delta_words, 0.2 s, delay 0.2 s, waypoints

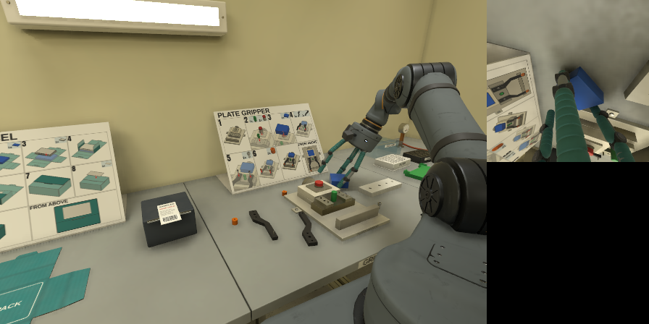R 312 344 772, -46 88 12, 85 47 -23, 82. Base. Camera 1222, -1 34 94, 100 4 0

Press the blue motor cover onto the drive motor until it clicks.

R up 5 tipright 1 close 3 B500500500
